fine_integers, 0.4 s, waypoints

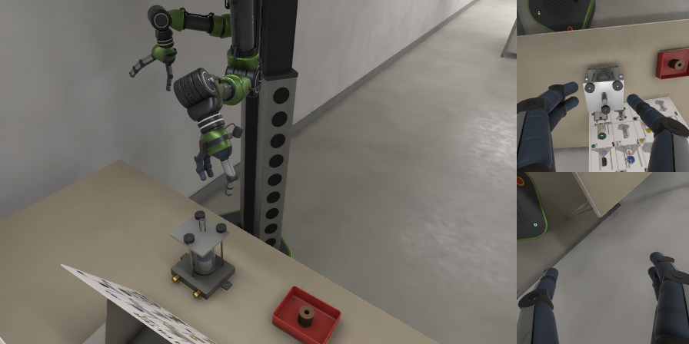R 270 -220 272, 52 0 -85, 85 0 52, 126, tips 0 -75 146, 12 74 147, -12 74 147. L 229 491 288, 0 1 -100, -35 94 1, 69, tips 0 44 145, 12 -43 147, -12 -42 146. Base. Camera 442 1222 882, -33 -73 -59, -92 38 4
26956,-22049,27244,19066,19125,5387,12610,0,-7486,14558,1152,7371,14671,-1151,7371,14671,22876,49051,28842,-5534,30867,134,6939,0,4390,14524,1152,-4279,14674,-1152,-4238,14637,0,0,0

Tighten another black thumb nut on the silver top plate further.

done
